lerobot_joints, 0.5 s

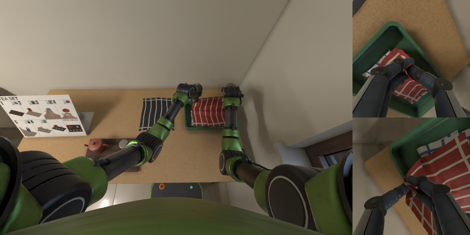R joints 6 15 88 -15 -51 -162, 670 -316 894, 22 -9 -97, -91 33 -24, 0, tips 0 -8 144, 12 1 146, -12 0 145. L joints -28 28 68 19 -42 155, 668 -123 894, 22 -17 -96, 68 -68 27, 0, tips 0 0 143, 12 -4 146, -12 -2 147. Torso joints 667. Base. Camera 101 0 1655, 48 1 -88, 2 -100 0
{"right_j1.pos": 5.9, "right_j2.pos": 14.9, "right_j3.pos": 88.0, "right_j4.pos": -15.4, "right_j5.pos": -51.0, "right_j6.pos": -162.3, "right_grip.pos": 0, "right_thumb_x.pos": 0.0, "right_thumb_y.pos": -8.0, "right_thumb_z.pos": 144.0, "right_index_x.pos": 11.5, "right_index_y.pos": 0.8, "right_index_z.pos": 146.0, "right_middle_x.pos": -11.5, "right_middle_y.pos": 0.3, "right_middle_z.pos": 144.9, "left_j1.pos": -27.8, "left_j2.pos": 27.6, "left_j3.pos": 68.2, "left_j4.pos": 18.7, "left_j5.pos": -42.4, "left_j6.pos": 155.0, "left_grip.pos": 0, "left_thumb_x.pos": 0.0, "left_thumb_y.pos": 0.0, "left_thumb_z.pos": 142.9, "left_index_x.pos": 11.5, "left_index_y.pos": -3.7, "left_index_z.pos": 146.4, "left_middle_x.pos": -11.5, "left_middle_y.pos": -1.5, "left_middle_z.pos": 147.1, "t1.pos": 666.9, "forward.pos": 0.0, "left.pos": 0.0, "turn_left.pos": 0.0}

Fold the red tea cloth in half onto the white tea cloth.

{"right_j1.pos": 6.9, "right_j2.pos": 9.0, "right_j3.pos": 92.4, "right_j4.pos": -15.7, "right_j5.pos": -48.1, "right_j6.pos": -161.3, "right_grip.pos": 0, "right_thumb_x.pos": 0.0, "right_thumb_y.pos": 19.6, "right_thumb_z.pos": 126.4, "right_index_x.pos": 11.5, "right_index_y.pos": -21.4, "right_index_z.pos": 132.0, "right_middle_x.pos": -11.5, "right_middle_y.pos": -19.5, "right_middle_z.pos": 132.4, "left_j1.pos": -30.2, "left_j2.pos": 21.9, "left_j3.pos": 73.5, "left_j4.pos": 16.3, "left_j5.pos": -40.2, "left_j6.pos": 156.8, "left_grip.pos": 0, "left_thumb_x.pos": 0.0, "left_thumb_y.pos": -25.0, "left_thumb_z.pos": 126.1, "left_index_x.pos": 11.5, "left_index_y.pos": 19.7, "left_index_z.pos": 132.3, "left_middle_x.pos": -11.5, "left_middle_y.pos": 23.1, "left_middle_z.pos": 131.5, "t1.pos": 666.9, "forward.pos": -0.1, "left.pos": 0.2, "turn_left.pos": 0.0}
